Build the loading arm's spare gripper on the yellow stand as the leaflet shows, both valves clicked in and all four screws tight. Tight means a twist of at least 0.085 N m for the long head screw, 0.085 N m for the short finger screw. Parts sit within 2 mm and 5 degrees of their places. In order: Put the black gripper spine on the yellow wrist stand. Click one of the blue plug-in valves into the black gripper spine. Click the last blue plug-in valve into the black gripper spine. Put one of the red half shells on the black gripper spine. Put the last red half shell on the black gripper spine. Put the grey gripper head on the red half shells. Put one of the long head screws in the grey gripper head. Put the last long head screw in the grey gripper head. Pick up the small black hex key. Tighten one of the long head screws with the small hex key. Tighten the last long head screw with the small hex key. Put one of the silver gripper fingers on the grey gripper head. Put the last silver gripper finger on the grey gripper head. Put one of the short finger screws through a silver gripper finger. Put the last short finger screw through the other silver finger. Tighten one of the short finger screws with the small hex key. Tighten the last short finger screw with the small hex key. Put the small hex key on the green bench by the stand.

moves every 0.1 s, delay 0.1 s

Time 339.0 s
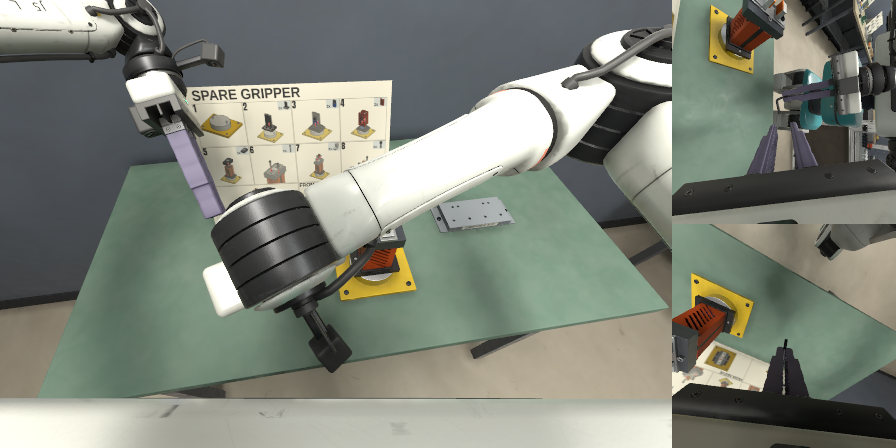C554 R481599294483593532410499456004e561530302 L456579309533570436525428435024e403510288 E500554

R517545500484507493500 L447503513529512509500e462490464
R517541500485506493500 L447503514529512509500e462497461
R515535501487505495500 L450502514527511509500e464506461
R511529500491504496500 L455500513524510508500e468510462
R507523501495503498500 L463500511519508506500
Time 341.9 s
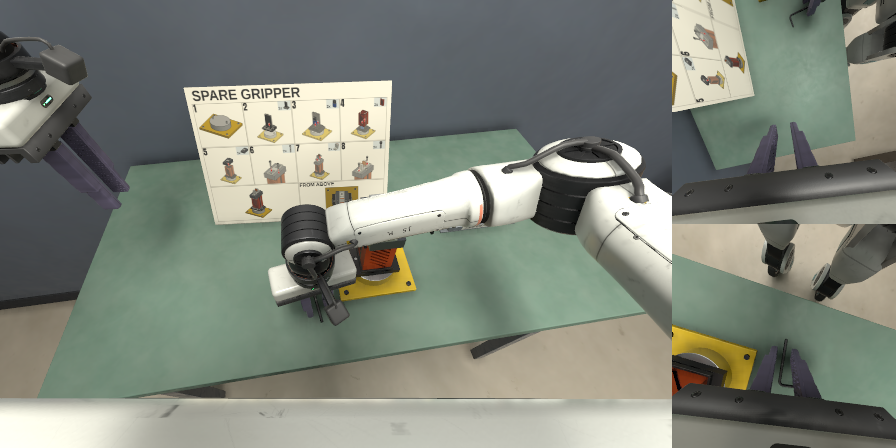C554 R493636295501600499405500469025e566551299 L415581320500600500507500400024e375510256 E500554

R500493500
R500483501
R500470501
R500461500
R500457499
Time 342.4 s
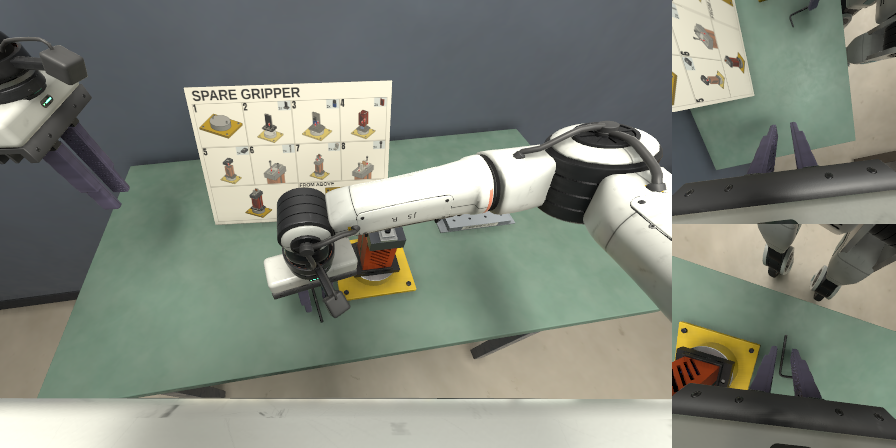C554 R493627295500600499405500469025e567548300 L415581320500600500507500400024e375510256 E500554

R500457499
R500460500
R500465500
R500473500
R500481500
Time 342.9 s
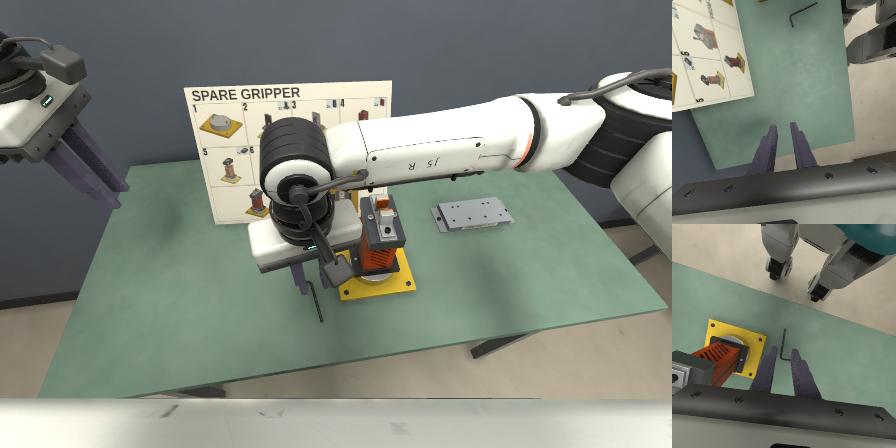C554 R493605295500600500405500469025e568536302 L415581320500600500507500400024e375510256 E500554

R500490499
R500496500
hold
hold
hold
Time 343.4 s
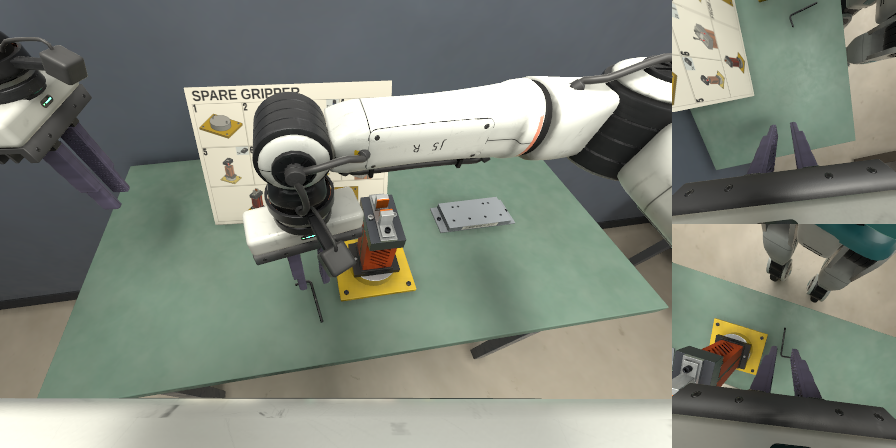C554 R493601295500600499405500469025e568533302 L415581320500600500507500400024e375510256 E500554

hold
hold
hold
hold
hold
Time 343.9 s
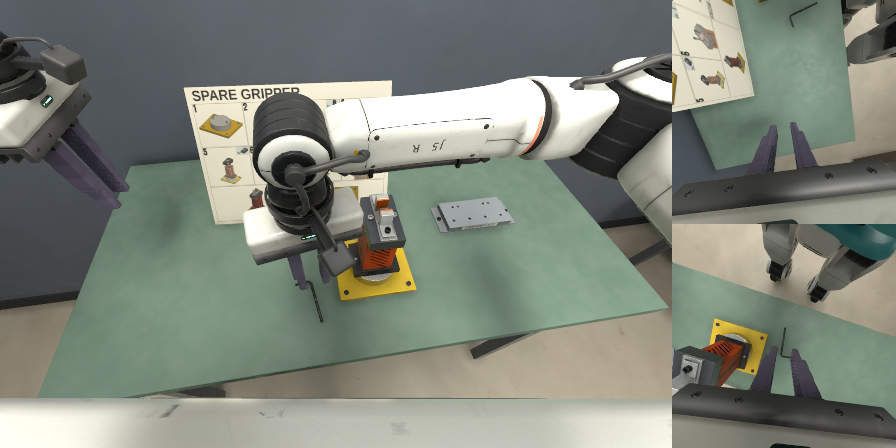C554 R493602295500600499405500469025e568533302 L415581320500600500507500400024e375510256 E500554

done
